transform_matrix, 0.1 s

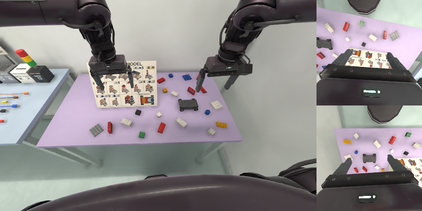R 436 -262 343, 0 0 -100, 0 100 0, 110. L 498 118 335, 0 0 -100, 0 100 0, 110. Base. Camera 129 -9 665, 60 -7 -80, -12 -99 0
right matrix: -1.000 0.000 -0.001 0.436 0.000 1.000 0.001 -0.262 0.001 0.001 -1.000 0.343; gripper: 0.110
left matrix: -1.000 0.000 -0.001 0.498 0.000 1.000 0.001 0.118 0.001 0.001 -1.000 0.335; gripper: 0.110
base: 0.000 0.000 0.000

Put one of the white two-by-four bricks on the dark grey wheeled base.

right matrix: -1.000 0.000 -0.001 0.437 0.000 1.000 0.001 -0.262 0.001 0.001 -1.000 0.343
left matrix: -1.000 0.018 -0.001 0.498 0.018 1.000 0.002 0.118 0.001 0.002 -1.000 0.328
